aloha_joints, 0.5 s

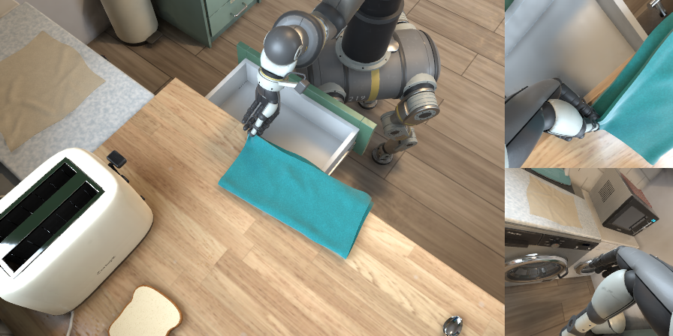R joints 108 23 -92 110 -119 87 -91, 550 23 1115, 1 0 -100, 100 0 1, 81, tips 13 -10 103, 18 89 104, 3 89 105, -11 90 102, -24 88 86. L joints 31 -1 47 114 -17 -101 170, 461 514 938, 62 64 -45, 32 32 89, 0, tips 12 -37 104, 18 -45 106, 3 -40 105, -11 -39 102, -23 -40 92. Torso joints 265. Camera 481 965 1696, -1 -43 -90, -99 9 -4
[0.542, -0.025, 0.814, 1.984, -0.292, -1.767, 2.970, 0.00, 0.012, -0.037, 0.104, 0.018, -0.045, 0.106, 0.003, -0.040, 0.105, -0.011, -0.039, 0.102, -0.023, -0.040, 0.092, 1.877, 0.395, -1.601, 1.921, -2.070, 1.524, -1.596, 1.00, 0.013, -0.010, 0.103, 0.018, 0.089, 0.104, 0.003, 0.089, 0.105, -0.011, 0.090, 0.102, -0.024, 0.088, 0.086, 0.265]

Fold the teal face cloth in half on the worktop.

[0.517, -0.015, 0.799, 1.990, -0.267, -1.771, 3.006, 0.00, 0.014, -0.043, 0.100, 0.017, -0.039, 0.103, 0.003, -0.042, 0.104, -0.011, -0.044, 0.102, -0.024, -0.047, 0.092, 1.876, 0.395, -1.602, 1.920, -2.071, 1.523, -1.597, 1.00, 0.013, -0.010, 0.103, 0.018, 0.089, 0.104, 0.003, 0.089, 0.105, -0.011, 0.090, 0.102, -0.024, 0.088, 0.086, 0.265]
